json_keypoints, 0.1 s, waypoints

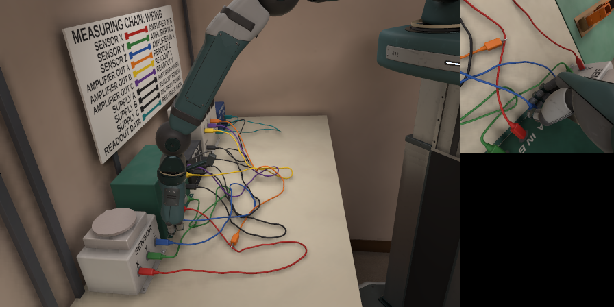R 619 -220 47, -11 -59 -80, 47 68 -57, 8, tips 14 35 124, 24 58 125, 7 58 125. Base. Camera 751 503 567, -34 -83 -44, -91 41 -9
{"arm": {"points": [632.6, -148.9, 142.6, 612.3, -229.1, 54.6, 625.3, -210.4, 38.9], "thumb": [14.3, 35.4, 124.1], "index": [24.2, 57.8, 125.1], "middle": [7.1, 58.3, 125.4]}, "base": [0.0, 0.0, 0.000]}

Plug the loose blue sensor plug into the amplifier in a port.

{"arm": {"points": [636.4, -152.8, 144.4, 618.6, -230.7, 54.4, 628.1, -217.3, 43.1], "thumb": [21.2, 71.3, 105.1], "index": [19.8, 39.9, 117.1], "middle": [5.2, 40.3, 116.0]}, "base": [-0.1, 0.0, -0.001]}
